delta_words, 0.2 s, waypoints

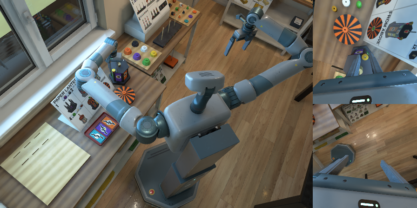R 583 1015 983, 0 100 0, 91 0 42, 128. L -185 1329 1022, 0 100 0, -100 0 2, 34. Base. Camera 1490, 8 87 49, 100 -9 0

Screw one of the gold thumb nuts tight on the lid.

R right 0 tipaway 0 L up 1 near 1 ccw 55 B500500500
